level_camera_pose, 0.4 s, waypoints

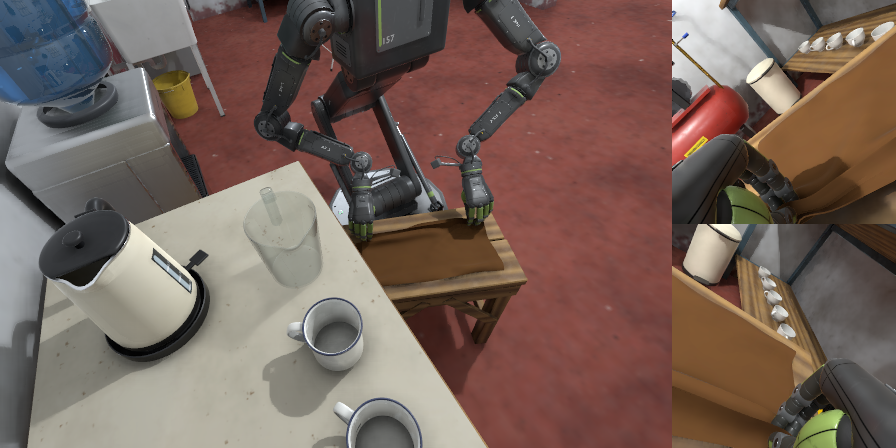R 1 864 681, 0 98 -19, -8 -19 -98, 0, tips 15 40 123, 18 55 125, 3 55 125, -12 50 121, -27 52 110. L 317 864 712, 2 98 -20, -10 20 97, 0, tips 13 -43 122, 20 -55 126, 4 -55 125, -12 -50 121, -28 -52 109. Camera 1375, -9 76 65, 99 12 0
R500716420500598481492481402000t500500500i500500500m500500500r500500500l500500500 L579716428502598480490520597000t500500500i500500500m500500500r500500500l500500500

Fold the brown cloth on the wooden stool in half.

R500706417500599484492484402000t505534481i502479491m502489495r500499500l500498500 L580706424503599483489517598000t507468482i499523489m501511495
